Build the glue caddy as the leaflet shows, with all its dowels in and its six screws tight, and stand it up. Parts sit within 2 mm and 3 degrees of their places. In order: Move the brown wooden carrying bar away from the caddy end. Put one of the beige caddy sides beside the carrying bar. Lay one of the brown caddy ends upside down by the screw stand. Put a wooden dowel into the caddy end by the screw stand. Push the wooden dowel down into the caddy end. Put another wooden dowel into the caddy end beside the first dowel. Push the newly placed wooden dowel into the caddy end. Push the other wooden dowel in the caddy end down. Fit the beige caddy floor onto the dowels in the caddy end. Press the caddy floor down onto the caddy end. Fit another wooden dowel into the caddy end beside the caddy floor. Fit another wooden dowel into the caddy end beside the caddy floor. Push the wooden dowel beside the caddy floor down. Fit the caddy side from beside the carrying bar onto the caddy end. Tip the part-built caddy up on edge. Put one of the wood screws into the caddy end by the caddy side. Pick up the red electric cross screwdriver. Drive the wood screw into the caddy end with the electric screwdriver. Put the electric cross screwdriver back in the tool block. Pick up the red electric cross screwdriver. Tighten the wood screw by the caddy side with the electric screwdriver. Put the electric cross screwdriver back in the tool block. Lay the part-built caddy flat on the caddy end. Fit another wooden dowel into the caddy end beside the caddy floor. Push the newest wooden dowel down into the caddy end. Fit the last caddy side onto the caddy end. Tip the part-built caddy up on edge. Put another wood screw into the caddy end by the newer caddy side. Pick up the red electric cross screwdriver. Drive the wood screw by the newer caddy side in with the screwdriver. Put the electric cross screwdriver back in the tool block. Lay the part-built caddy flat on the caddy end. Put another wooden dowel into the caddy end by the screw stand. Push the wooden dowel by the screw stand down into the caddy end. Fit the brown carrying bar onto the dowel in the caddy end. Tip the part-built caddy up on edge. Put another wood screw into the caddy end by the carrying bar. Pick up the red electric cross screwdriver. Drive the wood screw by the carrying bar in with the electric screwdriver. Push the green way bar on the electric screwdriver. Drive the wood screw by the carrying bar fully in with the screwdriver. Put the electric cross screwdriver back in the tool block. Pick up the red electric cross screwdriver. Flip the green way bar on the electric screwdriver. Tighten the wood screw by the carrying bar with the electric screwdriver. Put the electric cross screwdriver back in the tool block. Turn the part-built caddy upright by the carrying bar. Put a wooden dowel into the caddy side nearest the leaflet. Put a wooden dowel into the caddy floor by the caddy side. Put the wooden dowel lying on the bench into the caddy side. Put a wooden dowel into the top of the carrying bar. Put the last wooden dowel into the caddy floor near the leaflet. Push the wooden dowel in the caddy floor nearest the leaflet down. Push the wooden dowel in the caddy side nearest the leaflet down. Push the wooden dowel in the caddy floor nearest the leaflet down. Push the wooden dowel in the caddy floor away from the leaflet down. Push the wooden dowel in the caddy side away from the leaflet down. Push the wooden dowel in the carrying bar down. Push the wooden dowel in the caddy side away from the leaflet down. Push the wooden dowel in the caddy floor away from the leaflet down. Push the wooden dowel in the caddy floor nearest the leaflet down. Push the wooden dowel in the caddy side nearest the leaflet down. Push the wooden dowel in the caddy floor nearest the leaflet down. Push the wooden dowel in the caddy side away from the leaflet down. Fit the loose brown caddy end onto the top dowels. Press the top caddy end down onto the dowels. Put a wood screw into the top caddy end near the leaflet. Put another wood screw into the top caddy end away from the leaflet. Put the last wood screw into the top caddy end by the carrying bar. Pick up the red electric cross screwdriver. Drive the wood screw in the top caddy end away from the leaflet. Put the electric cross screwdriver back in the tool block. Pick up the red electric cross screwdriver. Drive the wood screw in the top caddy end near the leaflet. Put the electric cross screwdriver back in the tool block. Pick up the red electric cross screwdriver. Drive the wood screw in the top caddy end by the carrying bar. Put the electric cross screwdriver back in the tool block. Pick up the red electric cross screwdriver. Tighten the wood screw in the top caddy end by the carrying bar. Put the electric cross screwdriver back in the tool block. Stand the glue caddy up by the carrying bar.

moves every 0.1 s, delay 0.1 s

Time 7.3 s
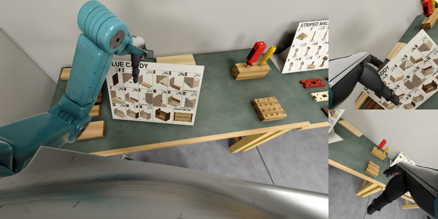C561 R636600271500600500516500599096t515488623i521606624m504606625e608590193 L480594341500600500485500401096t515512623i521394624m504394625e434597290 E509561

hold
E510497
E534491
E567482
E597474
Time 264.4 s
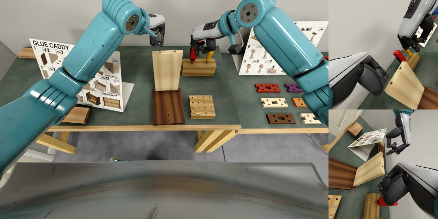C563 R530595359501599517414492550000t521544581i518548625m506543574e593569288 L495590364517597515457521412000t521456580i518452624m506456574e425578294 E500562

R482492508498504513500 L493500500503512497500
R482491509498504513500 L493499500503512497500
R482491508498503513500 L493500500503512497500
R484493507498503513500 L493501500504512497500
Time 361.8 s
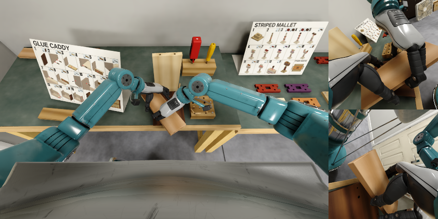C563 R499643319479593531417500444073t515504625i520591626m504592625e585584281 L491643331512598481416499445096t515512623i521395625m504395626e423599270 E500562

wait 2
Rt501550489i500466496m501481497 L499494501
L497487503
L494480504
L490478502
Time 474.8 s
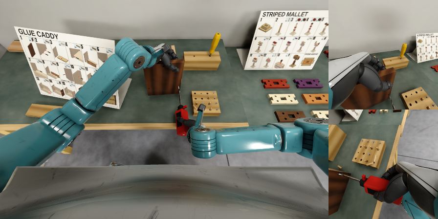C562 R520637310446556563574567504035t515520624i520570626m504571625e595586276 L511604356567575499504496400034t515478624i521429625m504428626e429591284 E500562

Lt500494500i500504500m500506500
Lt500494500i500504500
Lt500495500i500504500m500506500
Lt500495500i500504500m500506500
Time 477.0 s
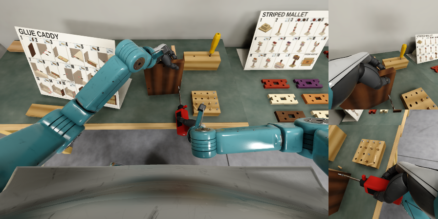C562 R520637311446556563575567504035t516520624i520570626m504571625e595586276 L511604357567574500503498400011t516465624i521439625m501439625e429591283 E500562

hold
R500500502
R499499503
R499499504
R500499505
Rt504532491
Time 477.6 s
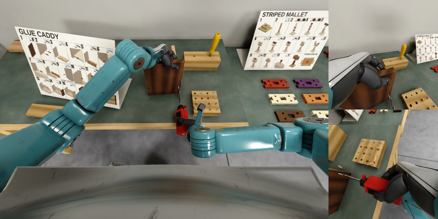C562 R520637311446556563575567504035t515520624i520570626m504571625e595586277 L511604357567574500503498400011t516465624i521439625m501439625e429591284 E500562

R500499506
R500499507
R500499508
Lt505457474
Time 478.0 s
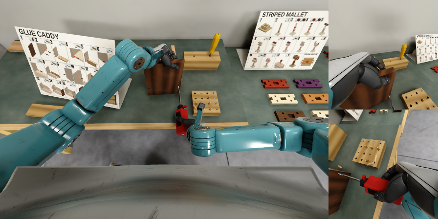C562 R520637312446557562575567504036t514520624i520570625m504571625e595586277 L511604357567574500503498400011t516465624i521439625m501439625e429591284 E500562

hold
hold
Rt507532490
hold
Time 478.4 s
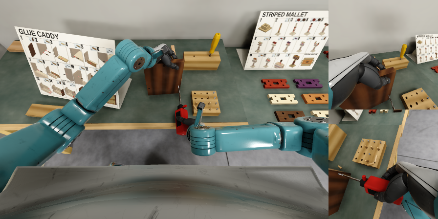C562 R520637312446557562575567504036t514520624i520570625m504571625e595586277 L511604357567574501503498400011t516465624i521439625m501439625e429591284 E500562

hold
hold
hold
Lt504457474i499529485m504518491
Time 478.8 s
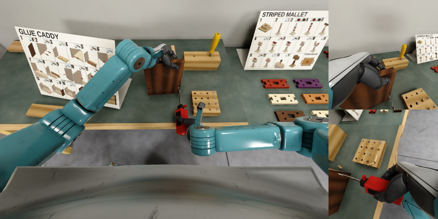C562 R520637312446557562575566504035t514520624i520570625m504571625e595586277 L511604357567574501503498400011t516465624i521439625m501439625e429591284 E500562

hold
hold
Lm499516493
hold
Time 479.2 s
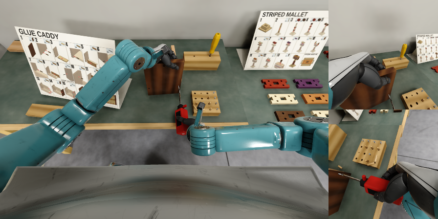C562 R520637312446557563575566504035t514520624i520570625m504571625e595586277 L511605357567574500504497400011t516465624i521439625m507439625e429591284 E500562

hold
hold
hold
hold
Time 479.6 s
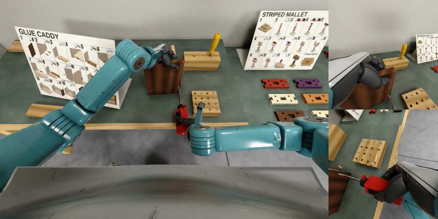C562 R520637312446557563575566504035t514520624i520570625m504571625e595586277 L511604357567574500504497400011t516465624i521439625m506439625e429591284 E500562

hold
hold
hold
hold
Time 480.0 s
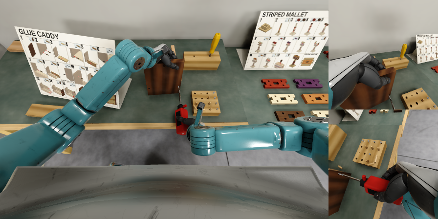C562 R520637312446557563575566504035t514520624i520570625m504571625e595586277 L511604357567574500504497400011t516465624i521439625m506439625e429591284 E500562

Rt508532490m501489497
hold
hold
hold
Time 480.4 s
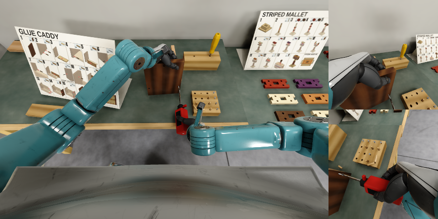C562 R520637312446557563575566504036t515520624i520570625m504571625e595586277 L511604357567574500504497400011t516465624i521439625m506439625e429591284 E500562

hold
hold
hold
hold
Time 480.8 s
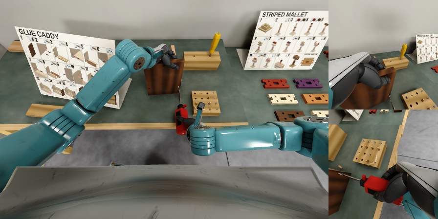C562 R520637312446557563575566504036t515520624i520570625m504571625e595586277 L511604357567574500504497400011t516465624i521439625m506439625e429591284 E500562

hold
hold
hold
L501510499
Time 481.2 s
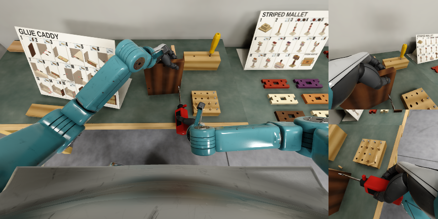C562 R520637312446557563575566504036t515520624i520570625m504571625e595586277 L511604357567574500504497400011t516465624i521439625m506439625e429591284 E500562

hold
hold
hold
hold
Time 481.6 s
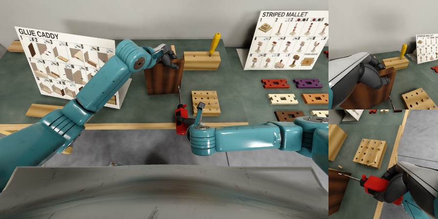C562 R520637312446557563575566504036t515520624i520570625m504571625e595586277 L511604357567574501504497400011t516465624i521439625m506439625e429591284 E500562

hold
hold
hold
hold
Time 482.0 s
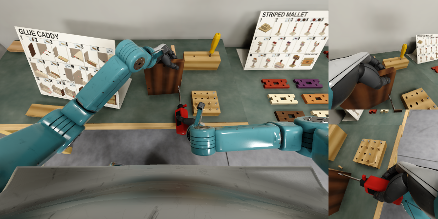C562 R520637312446557563575566504036t515520624i520570625m504571625e595586277 L511604357567574501504497400011t516465624i521439625m506439625e429591284 E500562

hold
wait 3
R501499506
R501499507
R500499508
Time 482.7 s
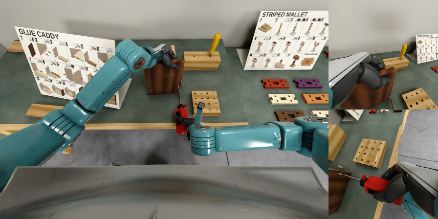C562 R520637312446557562575566504036t515520624i520570625m504571625e595586277 L511604357567574501504497400011t516465624i521439625m506439625e429591284 E500562

R500499509
Lt503458475m499517492
R501498509
hold
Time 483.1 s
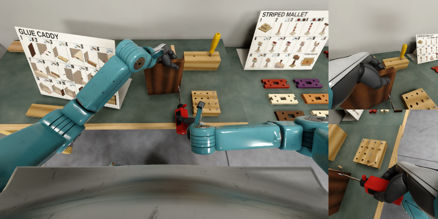C562 R520637313446557562575566504036t514520624i520570625m504571625e595586278 L511604357567574501504498400011t516465624i521439625m506439625e429591284 E500562

hold
R500499507
hold
hold
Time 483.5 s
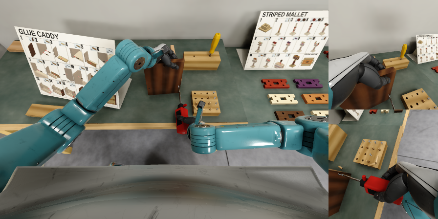C562 R520637313446557562575566504036t514520624i520570625m504571625e595585278 L511604357567574501504498400011t516465624i521439625m506439625e429591284 E500562

hold
hold
hold
hold
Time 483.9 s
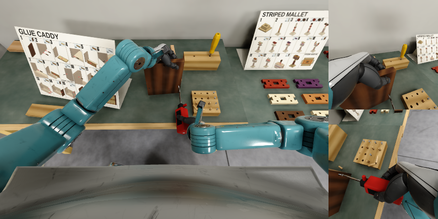C562 R520637313446557562575566504036t514520624i520570625m504571625e595585278 L511604357567574501504498400011t516465624i521439625m506439625e429591284 E500562

hold
hold
hold
hold
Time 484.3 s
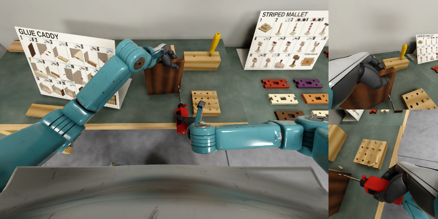C562 R520637313446557562575566504036t514520624i520570625m504571625e595585278 L511604357567574501504498400011t516465624i521439625m506439625e429591284 E500562

hold
hold
hold
hold
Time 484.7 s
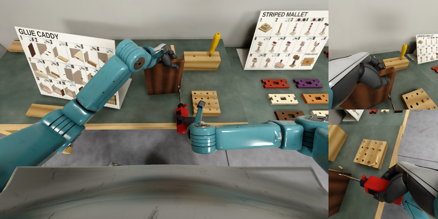C562 R520637313446557562575566504036t514520624i520570625m504571625e595585278 L511604357567574501504498400011t516465624i521439625m506439625e429591284 E500562

hold
hold
hold
hold
